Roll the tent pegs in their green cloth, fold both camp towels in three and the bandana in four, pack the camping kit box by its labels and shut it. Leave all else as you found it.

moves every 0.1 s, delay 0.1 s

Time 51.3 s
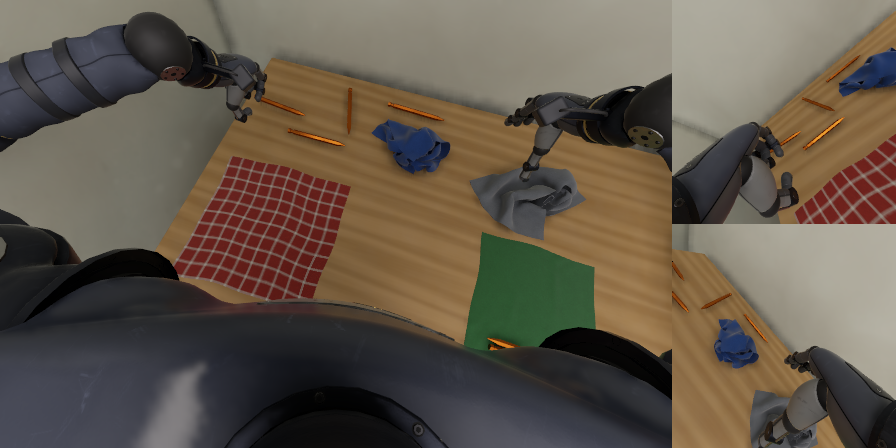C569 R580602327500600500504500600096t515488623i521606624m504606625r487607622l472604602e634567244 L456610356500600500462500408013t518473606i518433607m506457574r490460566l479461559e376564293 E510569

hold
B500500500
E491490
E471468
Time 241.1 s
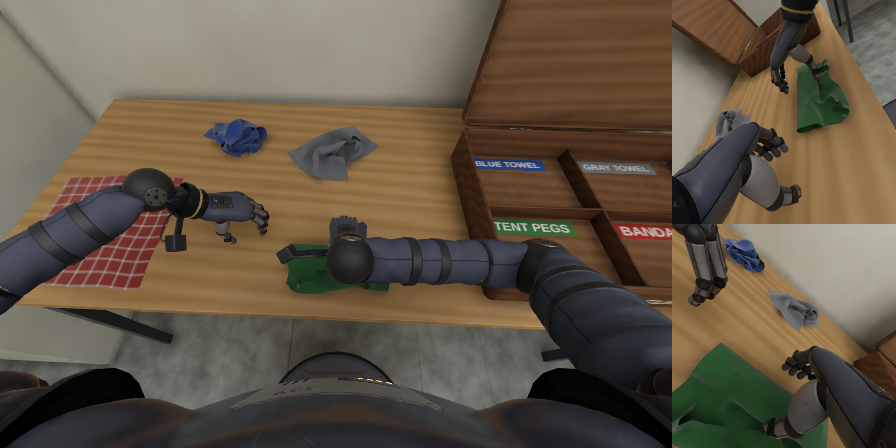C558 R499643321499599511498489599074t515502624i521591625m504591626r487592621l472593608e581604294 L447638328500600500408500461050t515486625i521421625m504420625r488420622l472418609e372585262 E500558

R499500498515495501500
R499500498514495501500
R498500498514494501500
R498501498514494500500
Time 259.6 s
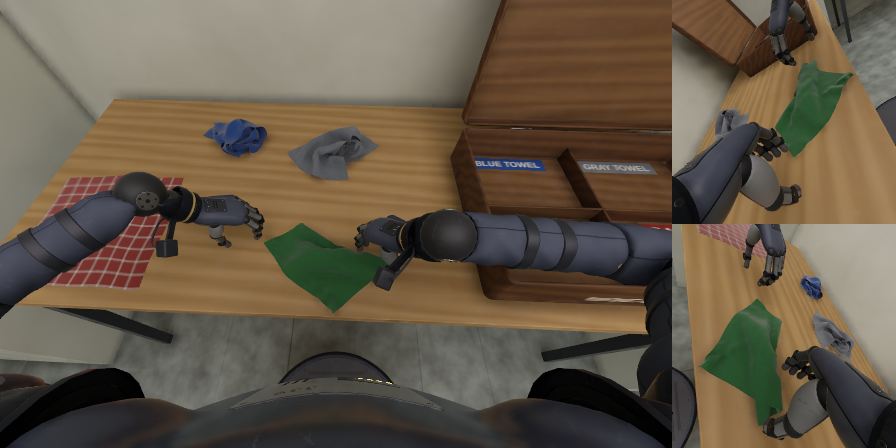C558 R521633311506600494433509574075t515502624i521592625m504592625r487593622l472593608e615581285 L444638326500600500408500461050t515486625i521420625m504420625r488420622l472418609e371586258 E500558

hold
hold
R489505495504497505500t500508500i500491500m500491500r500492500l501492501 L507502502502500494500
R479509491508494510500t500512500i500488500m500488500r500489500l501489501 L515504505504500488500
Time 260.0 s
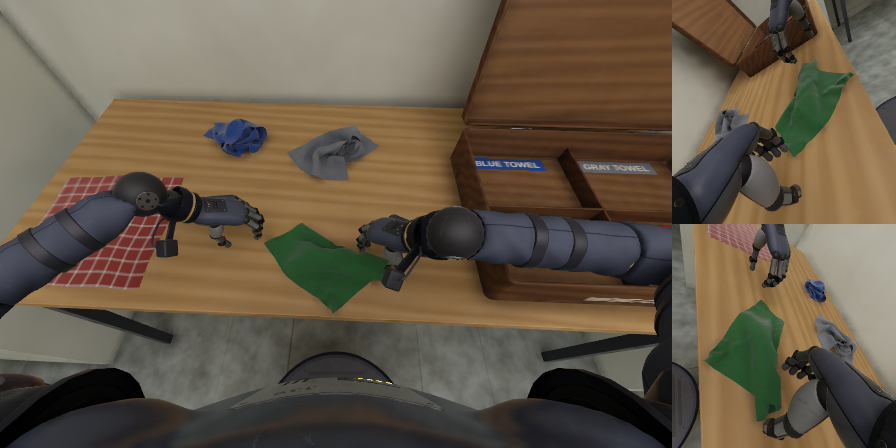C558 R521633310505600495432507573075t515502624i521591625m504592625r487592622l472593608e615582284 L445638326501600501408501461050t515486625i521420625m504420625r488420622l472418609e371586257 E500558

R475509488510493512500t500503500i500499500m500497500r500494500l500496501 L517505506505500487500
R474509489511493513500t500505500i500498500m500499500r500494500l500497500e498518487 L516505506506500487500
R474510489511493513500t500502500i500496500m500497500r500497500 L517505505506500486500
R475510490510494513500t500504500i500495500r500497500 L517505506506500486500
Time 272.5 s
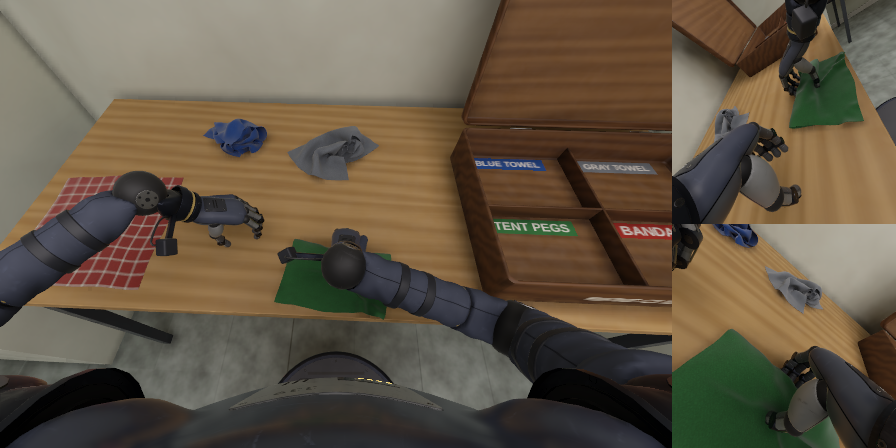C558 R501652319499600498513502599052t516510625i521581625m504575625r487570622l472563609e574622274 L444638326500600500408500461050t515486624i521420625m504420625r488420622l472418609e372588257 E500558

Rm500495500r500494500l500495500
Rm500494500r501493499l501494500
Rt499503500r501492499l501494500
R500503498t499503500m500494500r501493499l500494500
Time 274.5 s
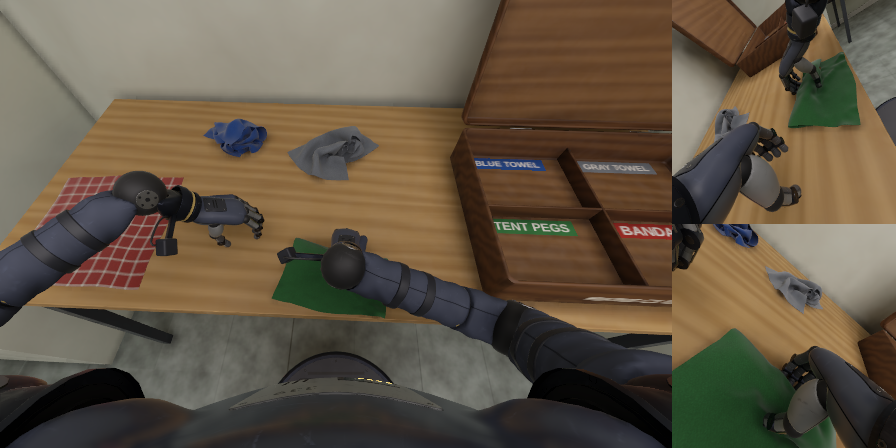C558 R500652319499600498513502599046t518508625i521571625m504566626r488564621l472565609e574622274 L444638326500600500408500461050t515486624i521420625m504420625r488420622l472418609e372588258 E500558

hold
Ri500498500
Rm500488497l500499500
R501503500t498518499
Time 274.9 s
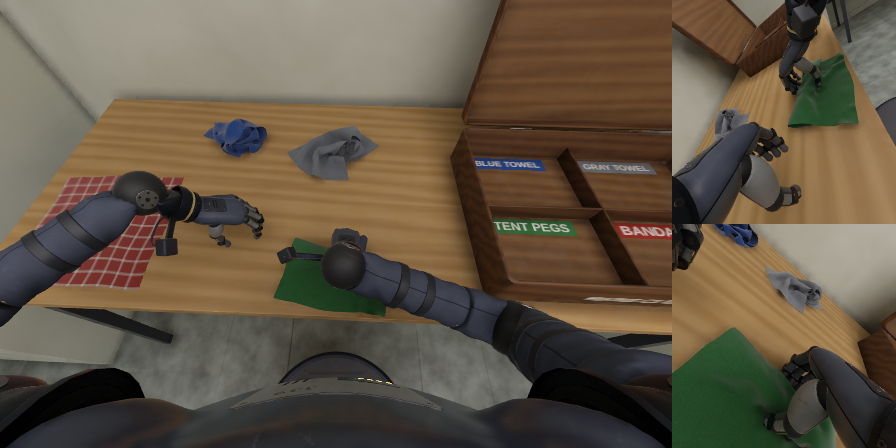C558 R500652319499600498513502599045t517508624i521571625m503566627r488564621l472564609e574622274 L444638326500600500408500461050t515486624i521420625m504420625r488420622l472418609e372588258 E500558

R501502500i500498500
R501502500
R501501500t499519498i500497499l500499500
R501500499
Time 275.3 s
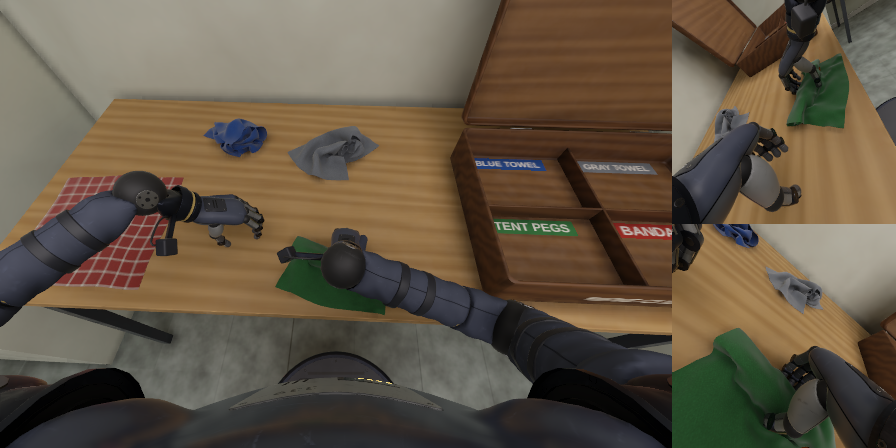C558 R500652319499600498512502599046t517507625i521571625m503566627r488564621l472563609e574622274 L444638326500600500408500461050t515486624i521420625m504420625r488420622l472418609e372588257 E500558

R501499500m502487496
R500499500i500497500
R500498500t498515499i500499500m501488496r500501500
R500497500t498512499i500500501m500488496
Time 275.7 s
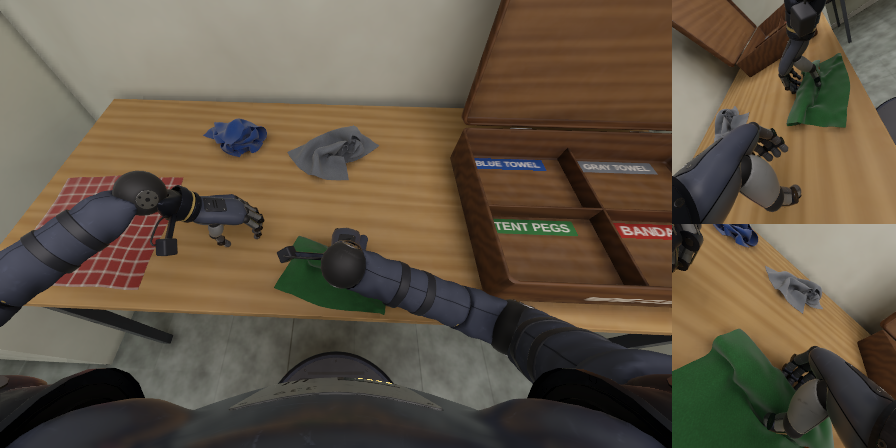C558 R501651319500600497513503599046t517508624i521572625m504567628r488564621l472562609e574622274 L444638326500600500408500461050t515486624i521420625m504420625r488420622l472418609e372588257 E500558

R500497500
R500497500i500499500r500501501
hold
R500497500
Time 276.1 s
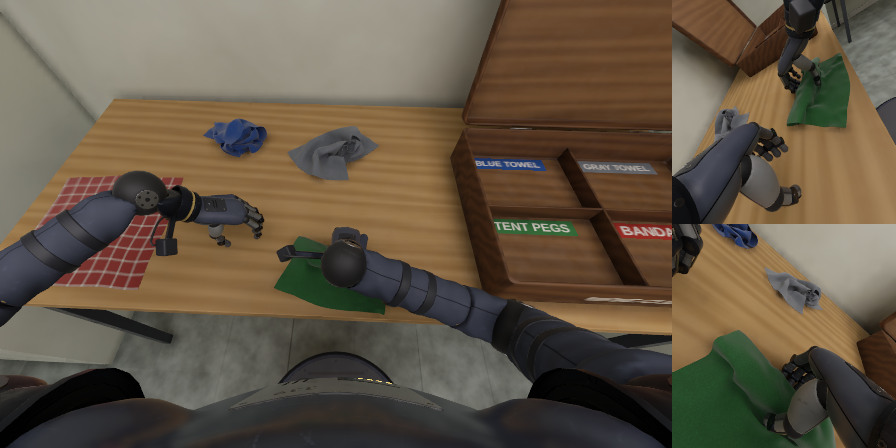C558 R501650319499600497513503599047t517508624i521572625m503567628r488566622l472562609e574622274 L444638326500600500408500461050t515486624i521420625m504420625r488420622l472418609e372588257 E500558

R500495500r500499500
R500494500
R500494500
R500494501t498514499i500498499r500499500
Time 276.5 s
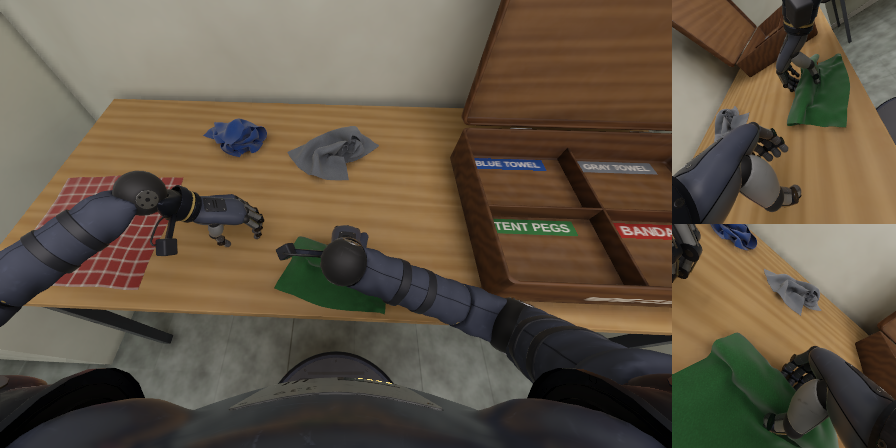C558 R501648319499600497513503599037t516514624i521572625m503560626r488565622l472562609e573622275 L444638326500600500408500461050t515486624i521420625m504420625r488420622l472418609e372588257 E500558

R500495501t500510499i500496499m501492498l501498500
R500495500t500508499i500495499m501495499r500499500l501497500
R500495500t500508500i500495500m500495500r500498500l500496500
R500495500t500507500i500495500m500496500l500496500
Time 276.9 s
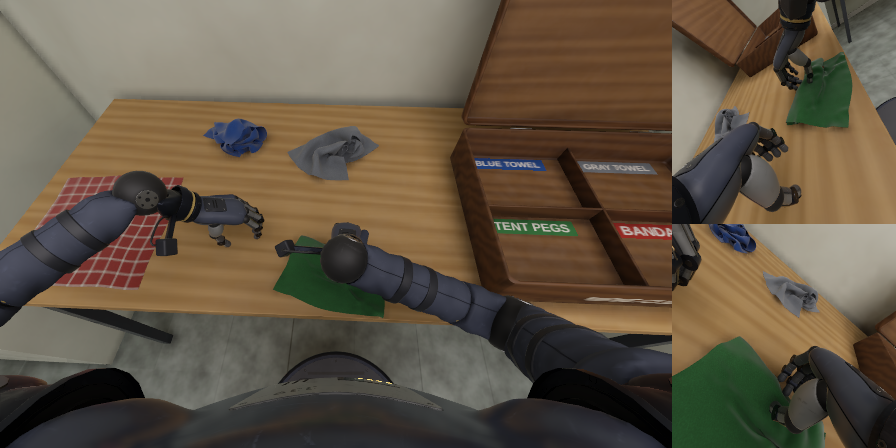C558 R501646319499600497513503599018t516526623i521566624m504551624r488564622l473559609e573621276 L444638326500600500408500461050t515486624i521420625m504420625r488420622l472418609e372588257 E500558

R500495501t500507499i500495500m500496500l500496500
R500496501t500507498i500494499m500494499r500498499l500495500
Rt499501501i500498501m500498501r500495500l500495500
Rt499499502i500499501l500495500
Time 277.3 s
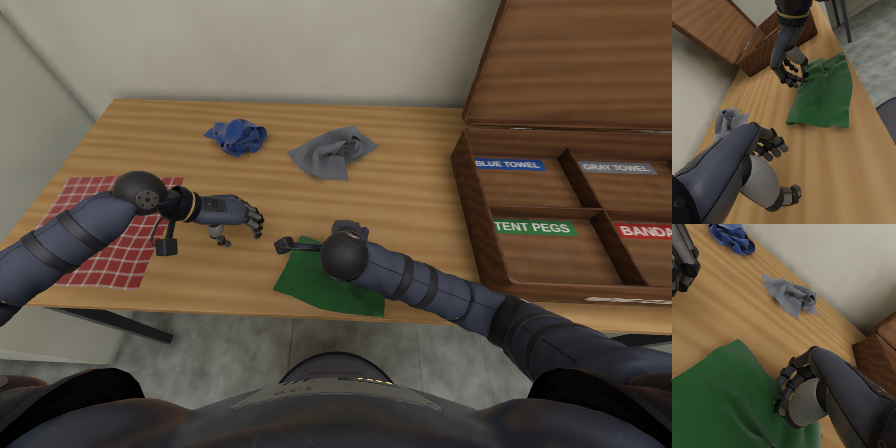C558 R500644319499600497513503599005t516533622i521560624m504546624r488561621l472554609e572621276 L444638326500600500408500461050t515486624i521420625m504420625r488420622l472418609e372588257 E500558

Rt499500502i500499501r500496500l500495500
Rt500503501i500496500m500502500r500495500l500498500
R502498499t500496500i500505500m500522502r500508500l500516500
R505491498t500487500i500515500m500524501r500518500l500526500
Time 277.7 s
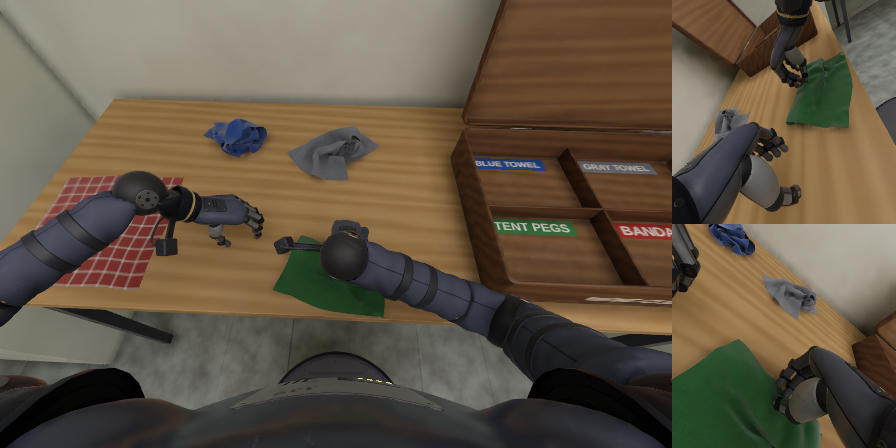C558 R501644319499600497513503599009t515533624i521560625m504553626r488557622l472553610e572621276 L444638326500600500408500461050t515486624i521420625m504420625r488420622l472418609e372588257 E500558

R507485498t500482500i500520500m500523500r500523500l500524500e504495506
R508483498m500514499l500514500
R510485497500499500500m500509499l501509499 L503500500500497500500
R516491495500496500500 L510498500500491500500
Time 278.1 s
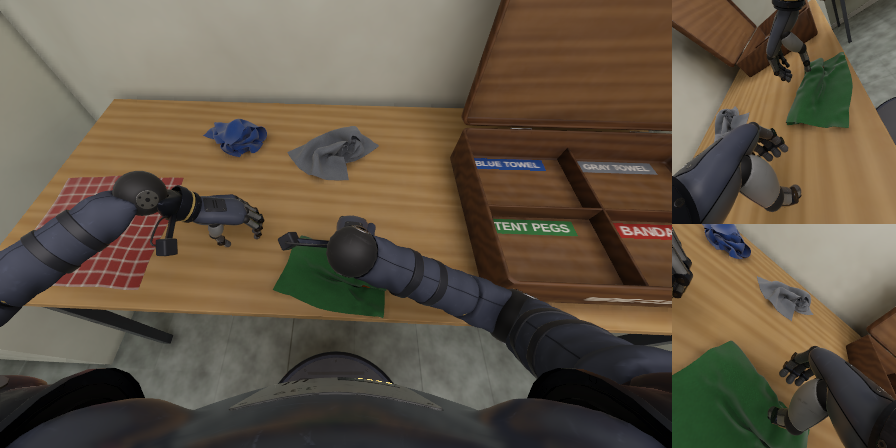C558 R504637318499600498512503599048t515515624i521579625m504577625r488580622l472579610e575619278 L445638326500600500409500460050t515486624i521420625m504420625r488420622l472418609e372588257 E500558

R521496494500494500500 L516497500500486500500
R523497493500493500500m500501500l500501500 L519496500500485500500
R523497493501493500500 L520496500500484500500
R522498493501493500500 L518497500500484500500
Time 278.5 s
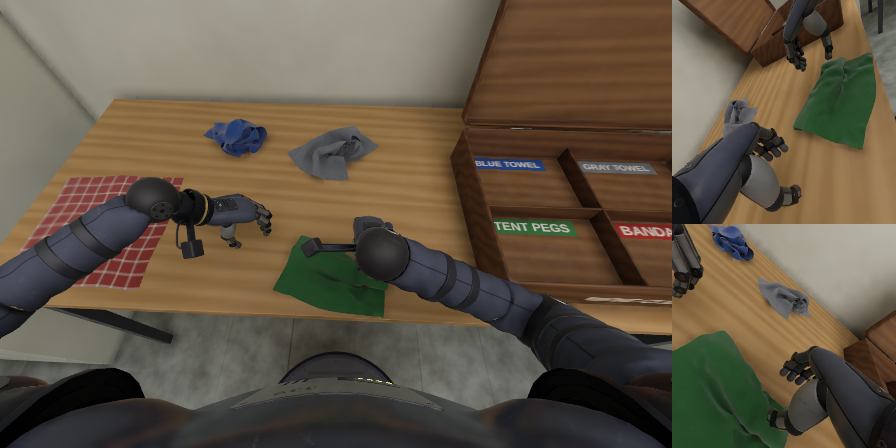C558 R514635316500600498502502600050t515514624i521579625m504579625r488580622l472582609e587617274 L452636326500600499420500440050t515486624i521420625m504420625r488420622l472418609e375593258 E500558

R522498494501493500500 L518497500500484500500
R522498493500493500500e532486490 L519496500501484500500
R523498493500493500500e532484489 L519496500501484501500
R523498494501494500500e532482486 L518497500500484501500
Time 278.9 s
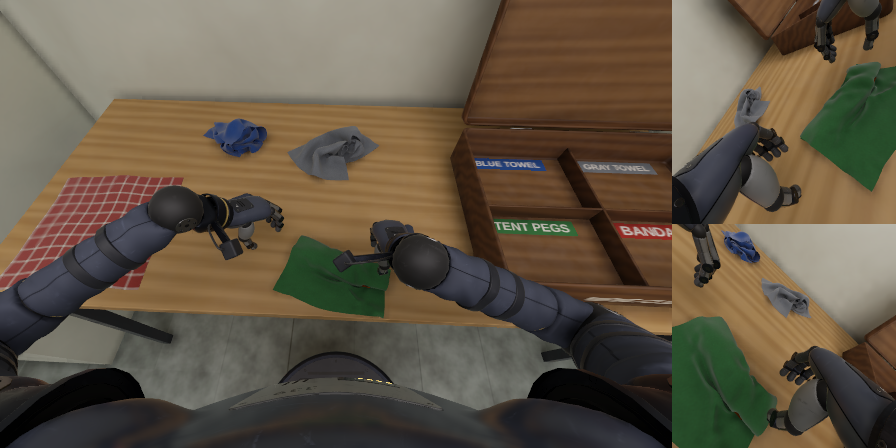C558 R524634313500600499491501600050t515514624i521579625m504579625r488580622l472582609e601611269 L460635326500600500437500423050t515486624i521420625m504420625r488420622l472418609e381600261 E500558

R519498494501495500500 L515497501500487500500
R510499497500497500500 L508498500500493500500
L502499500
hold
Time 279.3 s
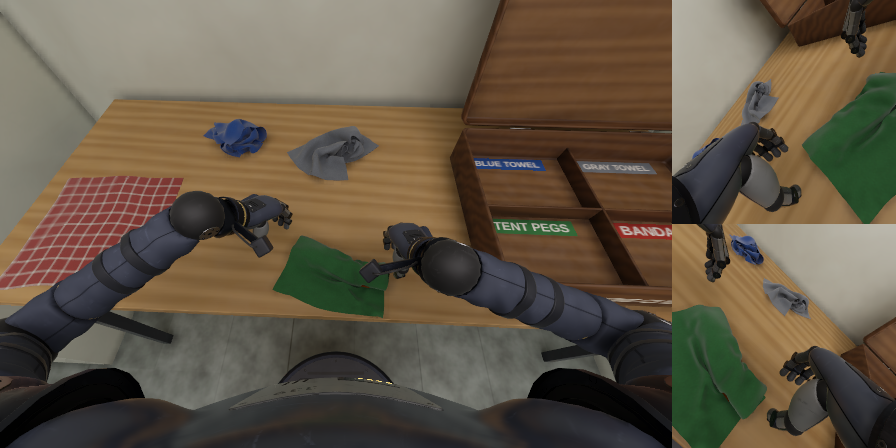C558 R529634311500600500486500599050t515514624i521579625m504579625r488580622l472582609e608607266 L464634326500600500447500415050t515486624i521420625m504420625r488420622l472418609e386605263 E500558

hold
Li500499500
Lt500504501i501494501m501497500r500503499l501501500
Lt500513501i502486501m501489501r501521490l502513499
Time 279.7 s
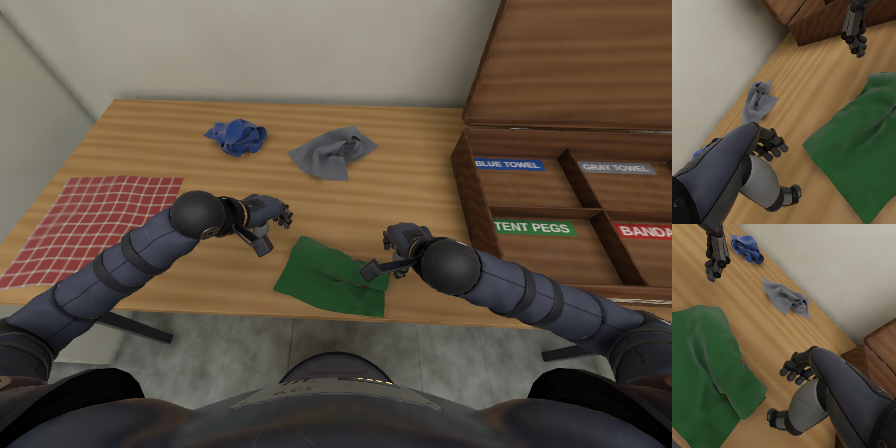C558 R529634311500600500486500599050t515514624i521579625m504579625r488580622l472582609e608607266 L464634326500600500447500415053t515487625i521418626m504420625r488421621l472418609e386605263 E500558

Lt500521500i502479500m502480501r501535472l506534487
Lt500521498i502481498m502478500r502532455l506541466
Lr501516458l503526456
Lm501493499l500507470
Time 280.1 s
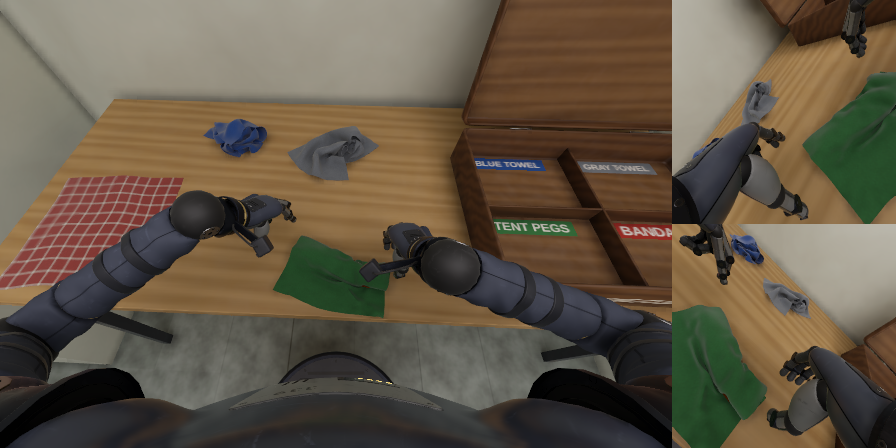C558 R529634311500600500486500599050t515514624i521579625m504579625r488580622l472582609e608607266 L464634326500600500447500415096t515510624i523396625m506396626r489460576l478462575e386605262 E500558

Ll500499485
hold
Rt500499500 Lr500500499
Rt500495501i500506502m500503501r500496499l500499500 Lr500500499l501500499
Rt500486501i501515501m501511501r500479490l502487499
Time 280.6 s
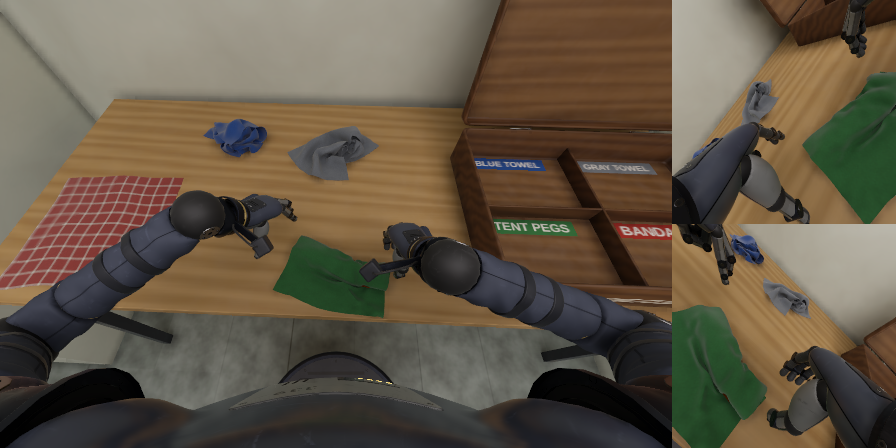C558 R529634311500600500486500599051t515514624i521580625m504579625r488580622l472582609e608607266 L464634326500600500447500415096t515512623i523395625m506394626r490460567l478461560e386605262 E500558

Rt500479500i502518500m502520501r501464472l505467488
Rt500480497i502516498m502522499r502468455l507460467
Rt500488497i502510498m501515498r502484458l504474455
Ri501507499m501507499r500497475l501491466
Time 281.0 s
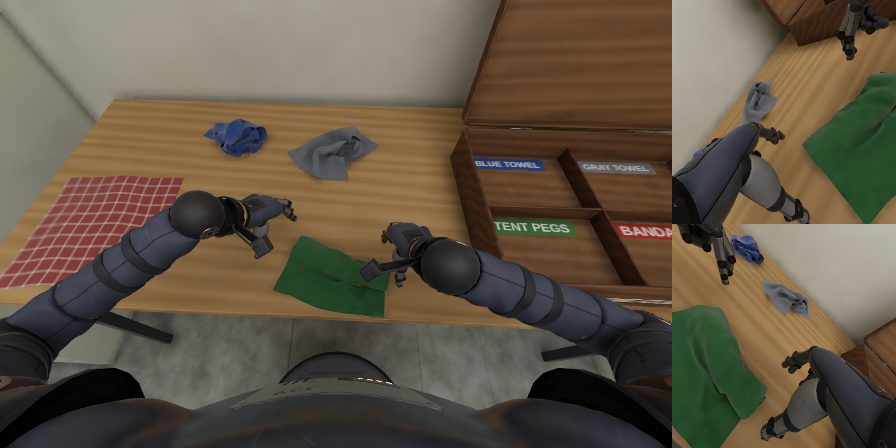C558 R529634311500600500486500599096t515490624i523601625m506602626r489541582l479541585e608607266 L464634326500600500447500415096t515512623i523395625m506394626r490460566l479461560e386605262 E500558

Rr500500491l500500487
Rm500501500r500500498l501500498
R500501499500501500500t500507501i500496501m500495500r501500499l501501498 L501501500500500499500t500491502i500504501m500504500
R498505498500506502500t500510502i500489501m500488500 L507505500499497498500i500511501m500512500
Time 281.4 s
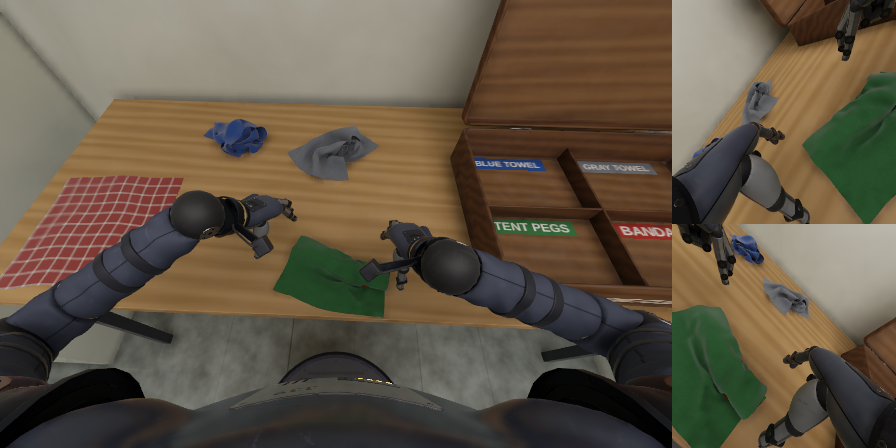C558 R529634311500600500487500599096t515489623i524604625m506606625r490540567l479538562e608607265 L464634326500600500447500415096t515512623i523395625m506394626r490460566l479461560e386605262 E500558

R496509497500512505500t500509501i500489500m500488500 L514510499497494496500t500492501
R495511497500515506500t500506500m500495500l500500499 L517512499496493495500t500496500i500501499m500504500
R494512497500515506500t500504500m500497500 L518512499496493495500t500499500i500498500
R494513497499515506500t500505500m500496500 L517512499497493495500t500497501i500501500m500503500r500500499l500500499
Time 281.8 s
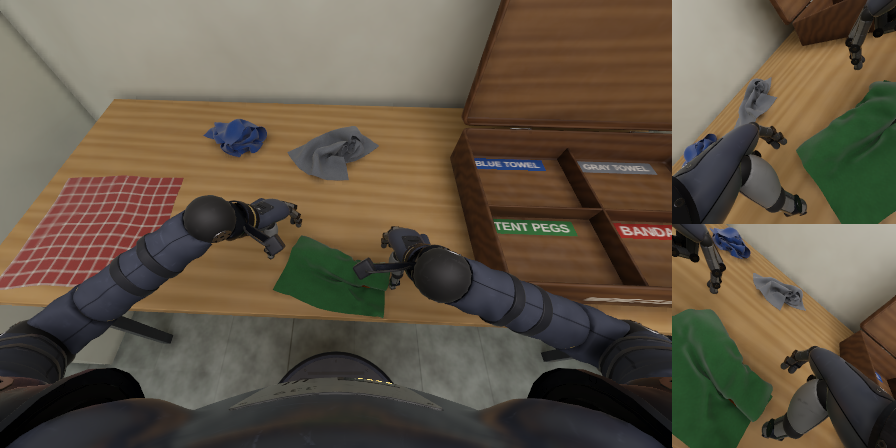C558 R527638310493600500505500600078t515500624i524592625m506594625r490540566l479539560e603613261 L470638326506600496454499411083t515502625i523404626m506404626r490460566l479461560e393611262 E500558

R495512497499514506500t500501500m500498500 L516511499497494495500t500499500m500502500r500500499
R497511498500509504500 L510511500t500498500i500499500m500501500
R499511499 L503511500500499499500t500496500i500499500m500501500r500500497l500500498
R500511499 L500511500t500501500m500500499r500500501l501500500
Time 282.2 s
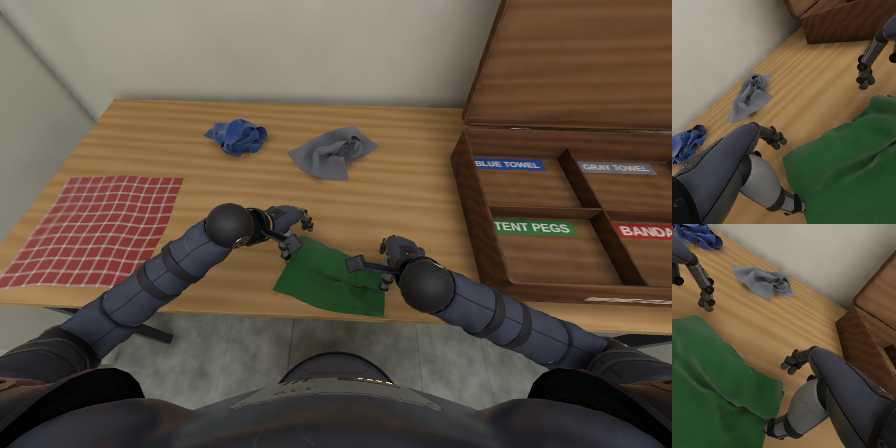C558 R525644309486599501521502598075t515502624i524592625m506592625r490540566l479539560e600616257 L476644326512599493460498408080t515500625i523404626m506406626r490460565l479461559e397615261 E500558

R500510500 L499511500t500498500i500503500m500503499r500500499l500500499
R500510500 L500510499t500502499i500501499m500499500r500500502l500500501
R500510500 L500510499t500499500i500499500m500501500r500500501
R501508500e502499500 L500508500t500502500i500499500m500498501
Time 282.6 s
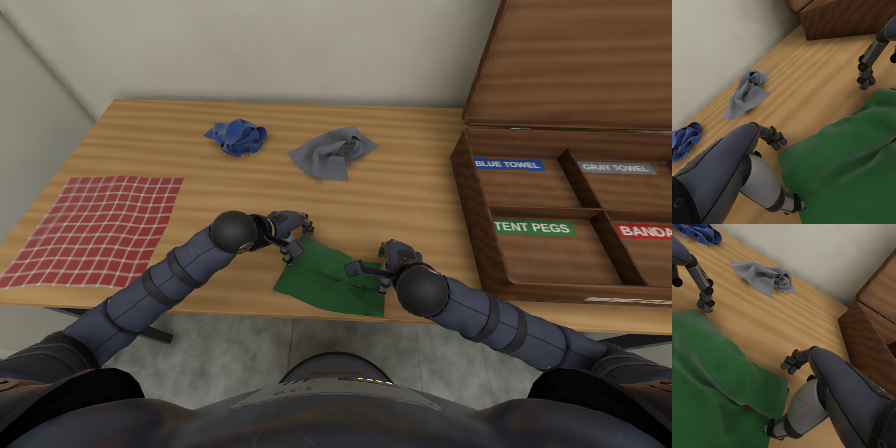C558 R524648309486599501521502598075t515502624i524592625m506592625r490540566l479539560e601616255 L476648326512599493460498408077t515499625i523406625m506407625r490460565l478461559e397615259 E500558

R500506500e502499501 L500506500m500499500
R500505500 L500505500
R500505500 L500505500
R500505500 L500505500
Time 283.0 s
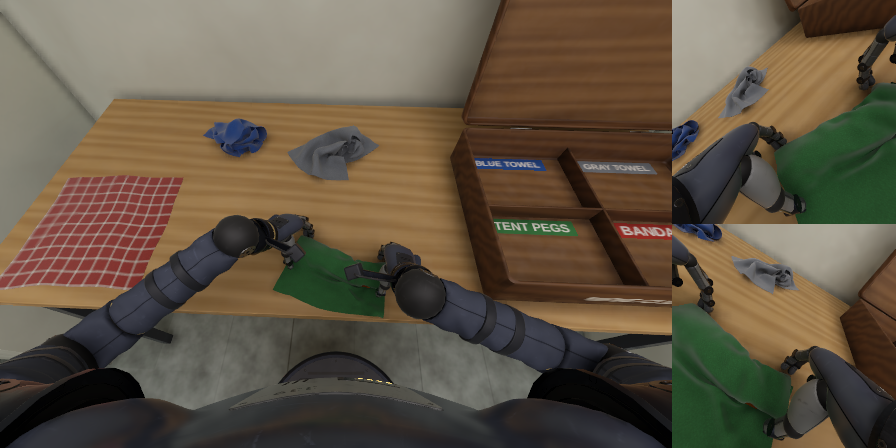C558 R525651309486599501521502598075t515502624i524592625m506592625r490540566l479539560e601616255 L476651326512599493460498408080t515501625i523405626m506406625r490460566l478461559e397616258 E500558

R500505500 L500504500
L500503500t500501500i500499500m500501500
Lt500496500i500502500m500503500r500500499l501500499
Lr500500497l501500497
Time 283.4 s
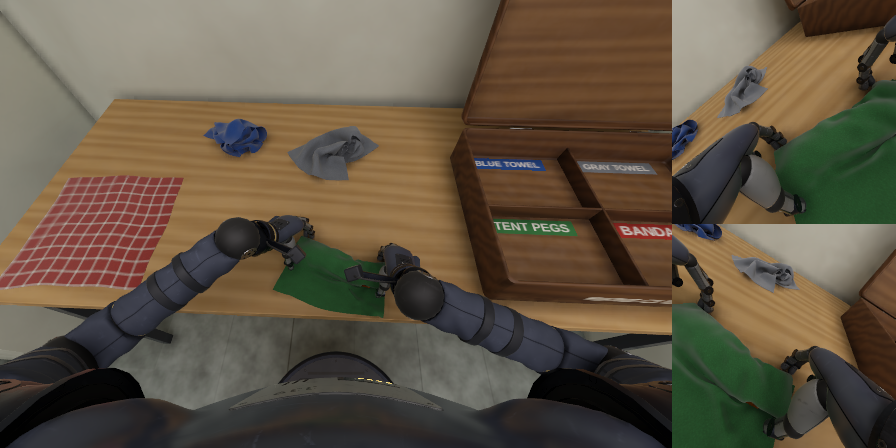C558 R525652310486599502521501598075t515502624i524592625m506592625r490540566l479539560e601616255 L476652326512599494460499408080t515501625i523405626m506406625r490460566l478461559e397616258 E500558

Rm500501501 Lt500496500
Rt500503500i500497500m500497501 Lt500497500i500503500m500504500r500500497l500500497
Rt500505500i500494500m500495501 Lt500492500i500505500m500507500r500500497
R499502500t500505500i500494500 Lt500489500i500506500m500509500l500499498
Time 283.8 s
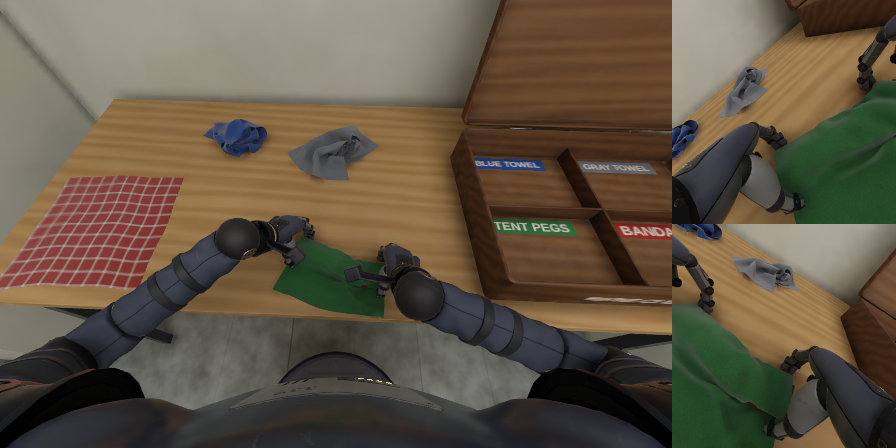C558 R525652310486599502521501598073t515503624i524590625m507591625r490540566l479539560e601616255 L476652326512599494460499408072t515495625i523409626m507408624r490460562l479461556e397616258 E500558

Rt500505500i500494500m500495500 L501501499t500490500i500506500m499509500r500500497l501499498
Rt500505500i500495500m500495500 Lt500491499i500507500m499509500l501499498
Rt500505500i500495500m500495500 Lt500491499i500508500m500509500r500499497l500499498
Rt500505500i500495500m500495500 Lt500491499i500508500m500509500
